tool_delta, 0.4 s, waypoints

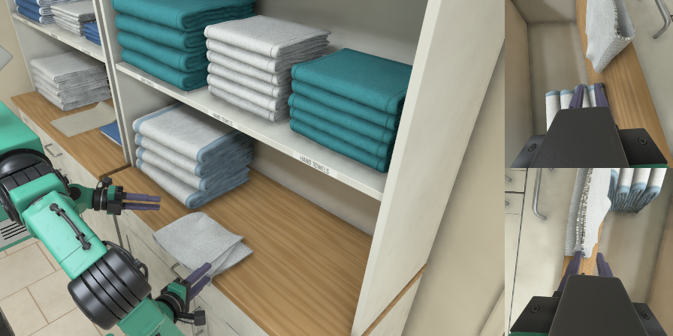R -117 779 695, 43 25 87, 11 -97 23, 30. L -288 737 931, 97 21 15, -21 98 -3, 20. Camera 810, 0 55 84, 100 0 0

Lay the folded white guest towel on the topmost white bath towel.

R498510510500501500494 L500500500
